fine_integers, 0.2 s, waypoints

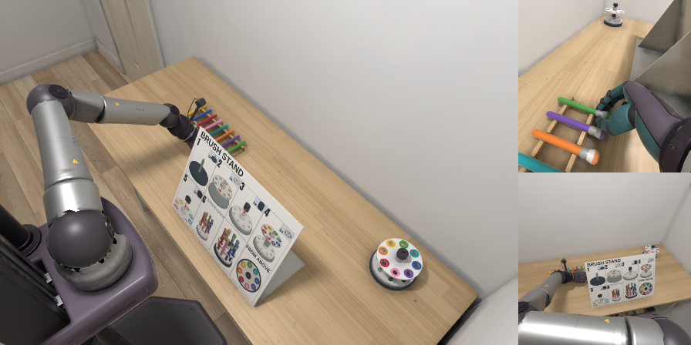R 542 251 867, 48 5 -88, 1 -100 -5, 14, tips 15 30 124, 24 58 126, 6 60 125, -10 40 66, -22 39 59. Base. Camera 114 -480 1836, 39 48 -79, 78 -63 0
54159,25124,86684,-29948,100,-7694,1440,1518,2966,12447,2429,5815,12564,628,5996,12503,-987,3997,6625,-2157,3907,5949,0,0,0

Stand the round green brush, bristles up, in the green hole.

54170,25155,86680,-29943,95,-7694,0,1618,4266,12147,2329,5515,12364,628,5496,12303,-987,3997,6425,-2057,3907,5749,0,7,1
